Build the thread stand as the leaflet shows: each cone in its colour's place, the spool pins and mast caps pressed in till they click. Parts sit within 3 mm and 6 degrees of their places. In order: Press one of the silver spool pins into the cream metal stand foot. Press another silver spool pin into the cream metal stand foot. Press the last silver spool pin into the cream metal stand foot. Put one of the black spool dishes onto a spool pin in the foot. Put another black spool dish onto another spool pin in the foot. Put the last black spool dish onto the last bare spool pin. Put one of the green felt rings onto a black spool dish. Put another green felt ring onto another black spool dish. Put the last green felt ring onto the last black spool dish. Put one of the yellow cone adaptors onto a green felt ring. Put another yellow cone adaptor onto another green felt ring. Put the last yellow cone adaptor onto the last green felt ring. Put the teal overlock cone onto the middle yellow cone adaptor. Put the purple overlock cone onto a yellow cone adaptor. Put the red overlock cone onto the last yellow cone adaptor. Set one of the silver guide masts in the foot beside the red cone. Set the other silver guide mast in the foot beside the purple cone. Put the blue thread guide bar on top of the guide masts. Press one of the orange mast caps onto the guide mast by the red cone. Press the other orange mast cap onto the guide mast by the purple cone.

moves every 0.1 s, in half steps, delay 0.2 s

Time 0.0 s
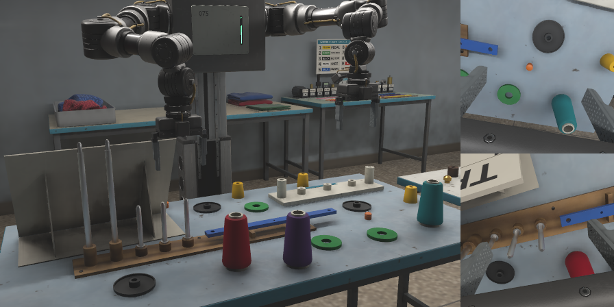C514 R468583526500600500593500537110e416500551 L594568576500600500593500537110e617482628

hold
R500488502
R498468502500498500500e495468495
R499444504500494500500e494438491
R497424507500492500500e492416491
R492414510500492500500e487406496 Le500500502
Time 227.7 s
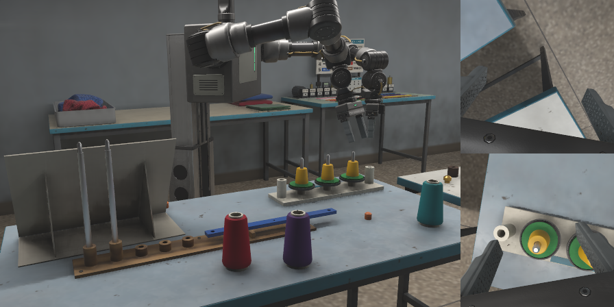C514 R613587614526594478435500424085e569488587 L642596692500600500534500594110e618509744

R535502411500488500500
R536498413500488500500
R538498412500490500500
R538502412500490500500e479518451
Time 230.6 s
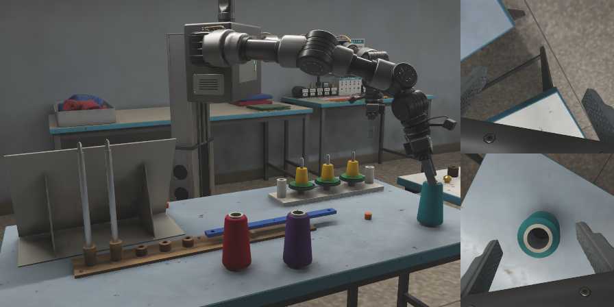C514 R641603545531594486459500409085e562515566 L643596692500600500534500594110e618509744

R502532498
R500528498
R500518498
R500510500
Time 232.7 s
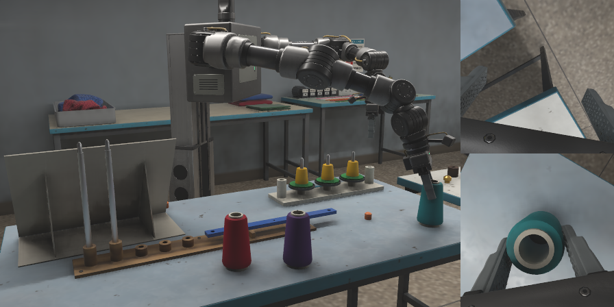C514 R641612545531594486459500409056e563523570 L643596692500600500534500594110e618509744

hold
hold
hold
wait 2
R500496498 L500496500
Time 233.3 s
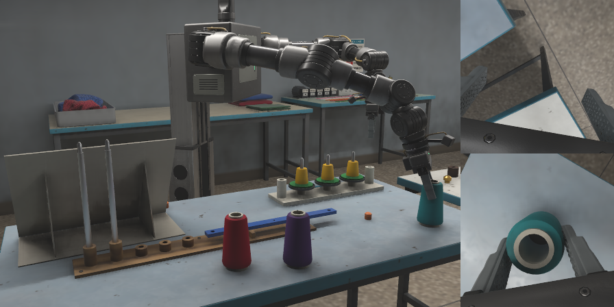C514 R641612545531594486459500409056e563522569 L643596692500600500534500594110e618509744

R500488498e500488502 L500488500e500488500
R500474500e500474502 L500476500e500474500
R498460502500500500500e500462502 L498464500e500462500
R496452503e500454498 L498452500e500456500
R498442500e499444496 L498442500e500448502
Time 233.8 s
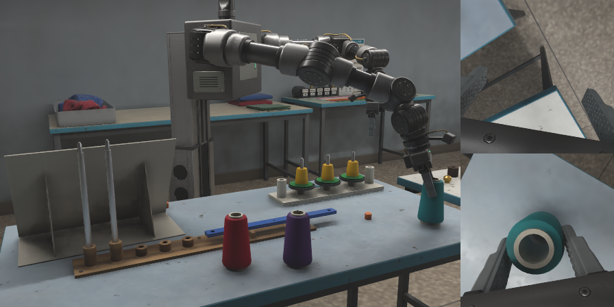C514 R641608545531594486459500409056e563517569 L643592692500600500534500594110e618504744

R500440500e499442494 L500440500e500446502
R500446498e499448496 L500450500e500452500
R500452500e500452498 L500454500e500454500
R500458500e500458500 L498460500e500458500
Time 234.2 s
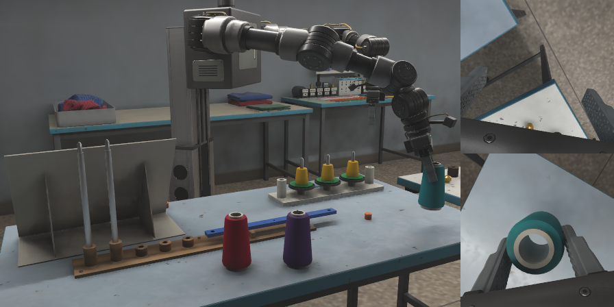C514 R641596545531594486459500409056e563505568 L643580692500600500534500594110e618493744

R500458500e500460500 L498460500e500460500
R498460500e500460500 L498460502e500460500
R498456500e500456500 L500456502e500458500
R498454502e500454500 L500454500e500454500
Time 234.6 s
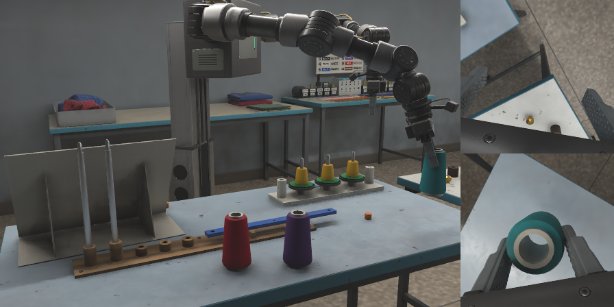C514 R641587545531594486459500409056e563496568 L643571692500600500534500594110e618484744

R500454500e500454500 L500456500e500456500
R500458500e500460502 L498458500e500458500
R500460500e501462504 L498462500e500460500
R498468500e501468506 L500470500e500464498
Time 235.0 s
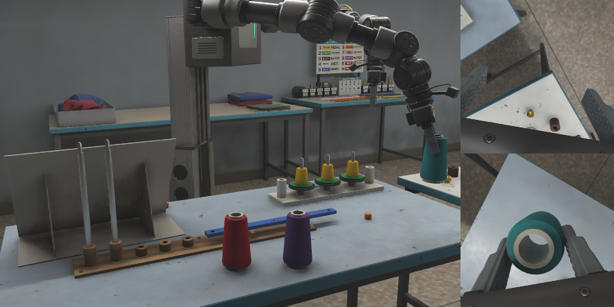C514 R641576545531594486459500409056e563487568 L643560692500600500534500594110e618474744

R500480500e501480504 L500480500e500478498
R500492500 Le500492500
L500498500
hold
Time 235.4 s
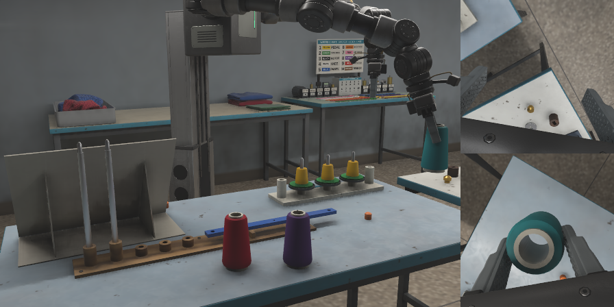C514 R641572545531594486459500409056e563483569 L642556692500600500534500594110e618469744

hold
hold
R488496514500502500500
R475494531500506500500
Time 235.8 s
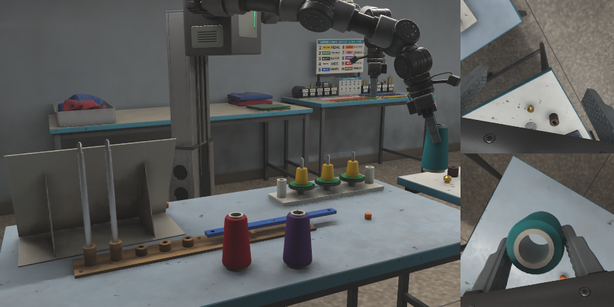C514 R641572545531594486459500409056e563482569 L643556692500600500534500594110e618469744

R460492548500510500500
R448492562500512500500
R445492568500512500500
R446496572502514502500
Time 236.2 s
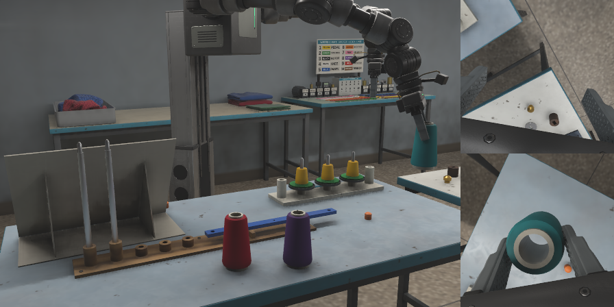C514 R633571554531594484453500412056e558476559 L643556692500600500534500594110e618469744

R449496570502514502500
R448498566500514500500e500490498
R446498566500514500500
R445496570500512502500
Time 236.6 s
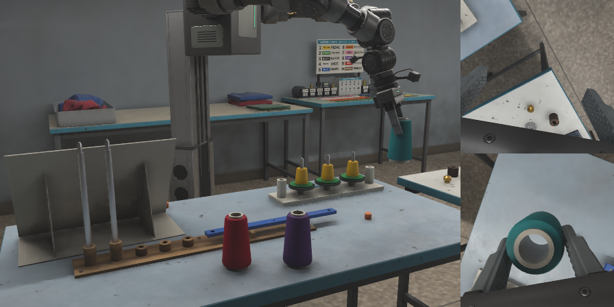C514 R622570569529594481445500417056e556474556 L643556692500600500534500594110e618469744

R445494570500512502500
R445496570500514502500
R441498571500514502500
R441498569500514500500
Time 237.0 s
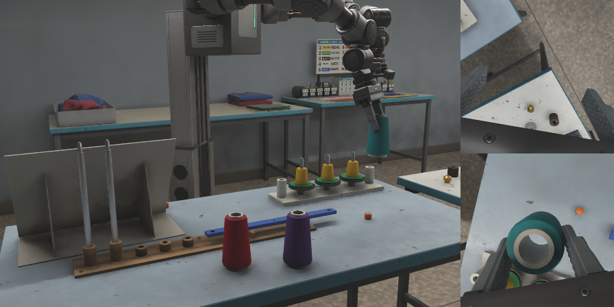C514 R610569584527594478437500423056e558473559 L643556692500600500534500594110e618469744

R441498569500514500500e528488544
R443496569500514502500e535476559
R443494571500514502500e538466568
R442494575500512502500e538464581
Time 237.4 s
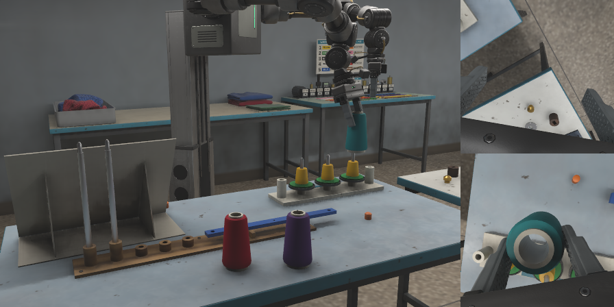C514 R598569599525594476429501430056e564472567 L643556692500600500534500594110e618469744

R444500577500508502500e538474589
R448512572e528500578
R466522549e517520554
R484528523 Le500496498
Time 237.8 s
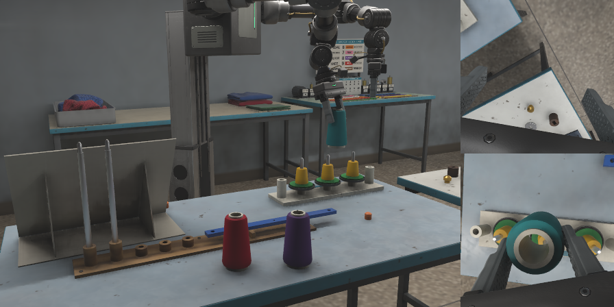C514 R586570615523594475425501434056e571468584 L643556692500600500534500594110e618469744

R493520507
R500506500
hold
hold
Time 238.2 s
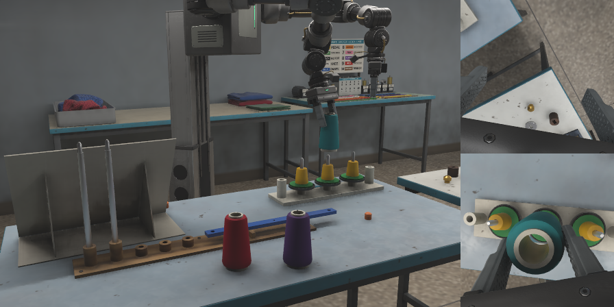C514 R584574618522594475425500434056e572471588 L643556692500600500534500594110e618469744

hold
hold
hold
hold
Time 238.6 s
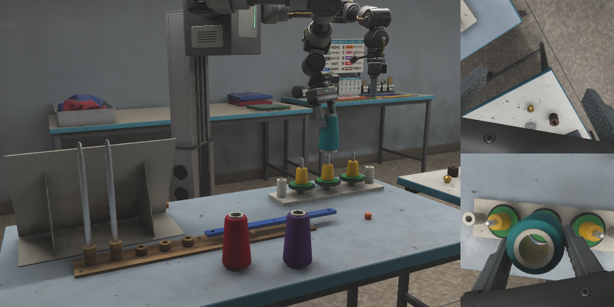C514 R584574618522594475425500434056e572471588 L643556692500600500534500594110e618469744

hold
R498504498
R498510498
R500512498
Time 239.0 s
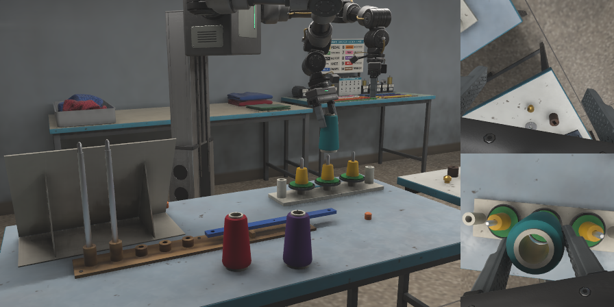C514 R584574618522594475425500434056e572471588 L643556692500600500534500594110e618469744

R500510498
R499508496
R500508498
R498510500
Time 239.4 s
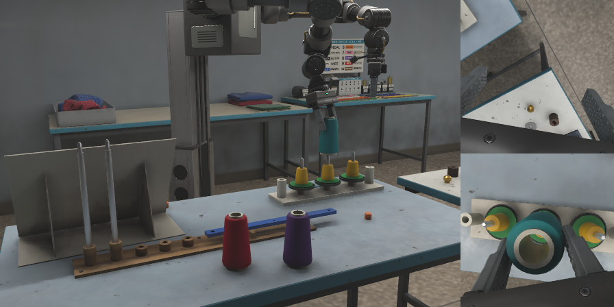C514 R584577617522594475425500434056e571473588 L643556692500600500534500594110e618469744

R498510500
R498510500
R500510500
R500510500
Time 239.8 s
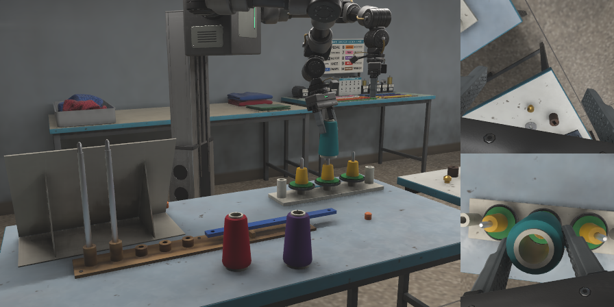C514 R583579617522594475425500434056e571475588 L643556692500600500534500594110e618469744

R500510498
R500510500
R500510500
R498510500
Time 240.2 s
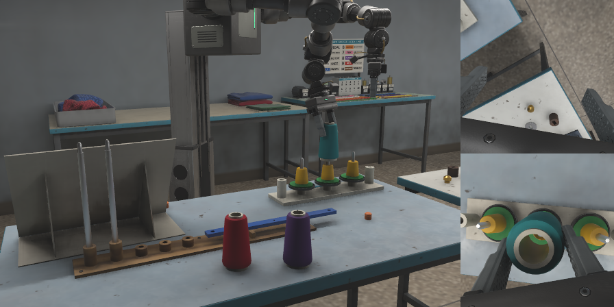C514 R584581617522594475425500434056e571478588 L643556692500600500534500594110e618469744

R498510500
R500510500
R500510500
R500510500
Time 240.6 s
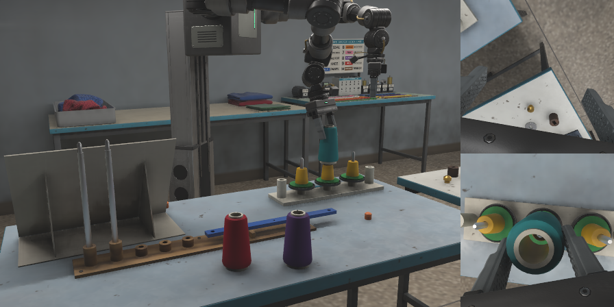C514 R583584617522594475425500434056e571480588 L643556692500600500534500594110e618469744

R498510500
R498510500
R500510500
R500510500
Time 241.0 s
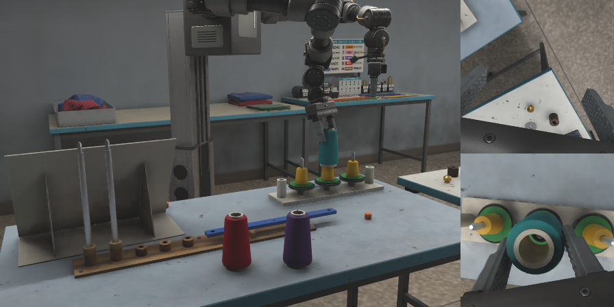C514 R583587617522594475425500434056e571482588 L643556692500600500534500594110e618469744

R500510500
R500510500
R498510500
R498510500
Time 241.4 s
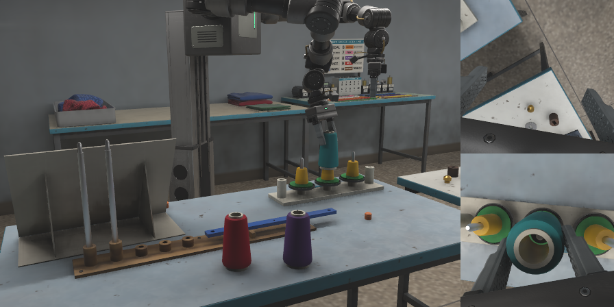C514 R584589617522594475425500434056e570484588 L643556692500600500534500594110e618469744

R500510500
R500510500
R500510500
R500510502
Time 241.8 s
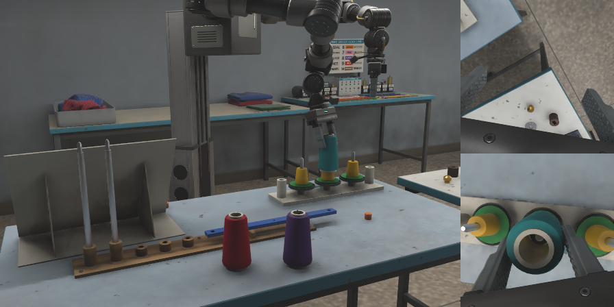C514 R583591617522594475425500434056e570486588 L643556692500600500534500594110e618469744

R498510502
R498510500
R500510500
R500510500
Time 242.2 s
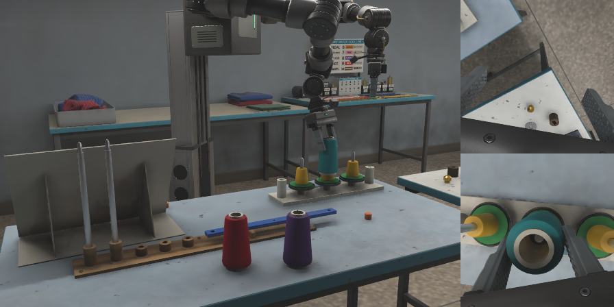C514 R583594617522594475425500434056e570488589 L643556692500600500534500594110e618469744

R500510500
R500510500
R498510500
R498508500
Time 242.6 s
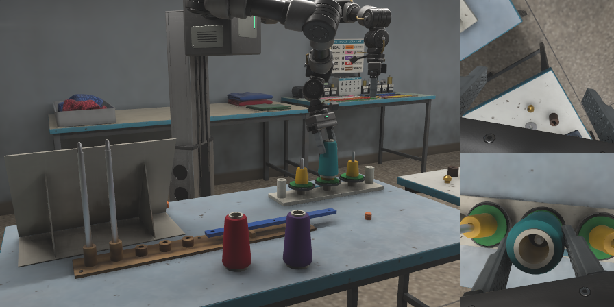C514 R584596617522594475425500434056e569490589 L643556692500600500534500594110e618469744

R500504500
R500504500
R500504500
R500504500
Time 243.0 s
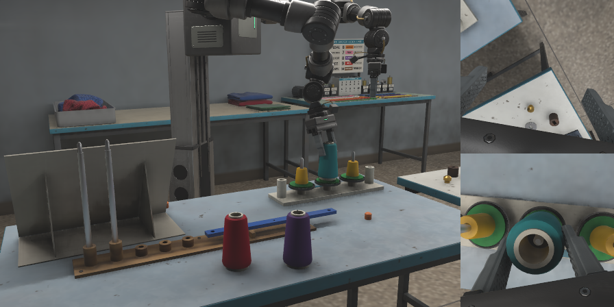C514 R584598617522594475425500434056e569491589 L643556692500600500534500594110e618469744

R500504500
R498504500
R498502500
R498504500
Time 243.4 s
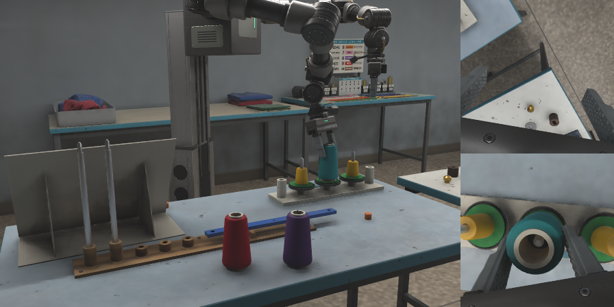C514 R584599617523594475425500434056e569492589 L643556692500600500534500594110e618469744

R500508500
R500500500500500500500
hold
hold
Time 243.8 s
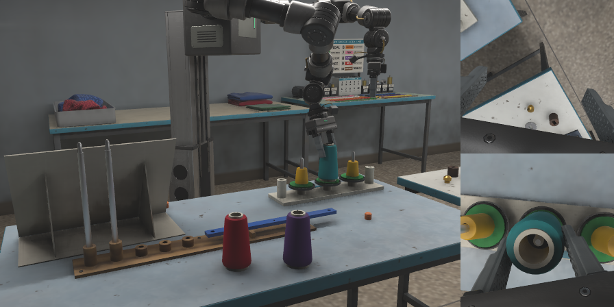C514 R583599617523594474425500434056e569492590 L642556692500600500534500594110e618469744

hold
hold
R500500500500500500526
hold
hold
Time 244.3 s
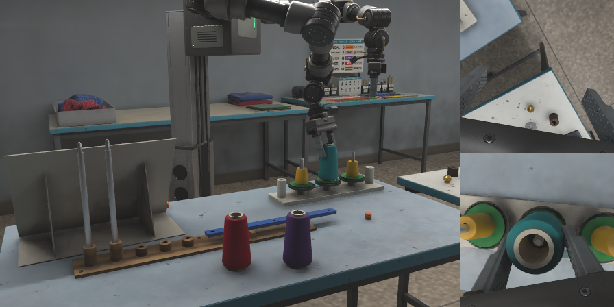C514 R584599617523594475425500434056e569492589 L643556692500600500534500594110e618469744

hold
hold
hold
hold
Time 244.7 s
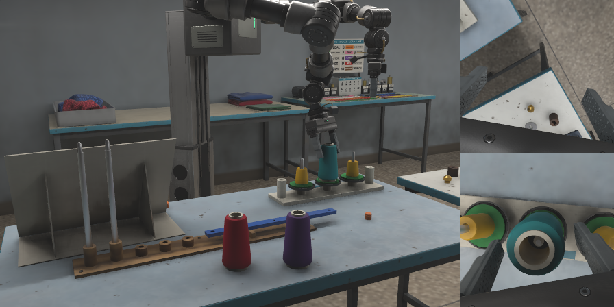C514 R584599617523594475425500434082e569492589 L643556692500600500534500594110e618469744

hold
R500480500
R500454500
R500428500
R495414497
R489424473502502502500
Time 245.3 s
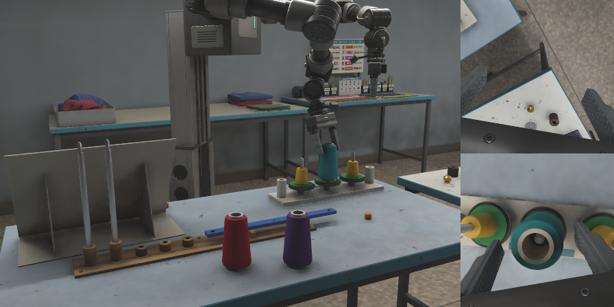C514 R584592617523594475425501434082e570485588 L643556692500600500534500594110e618469744

R482446444e487446437
R474476417505504503500e471466414
R467498402505504505500e456486396
R464506399507504505500
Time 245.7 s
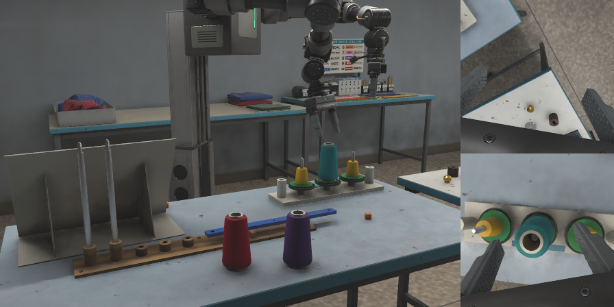C514 R581578610522595476424501435082e567474575 L643556693500600500534500594110e618469744

R467506402507504505500e425512381
R467508404507504505500
R465510403505504505500
R466508408505504505500
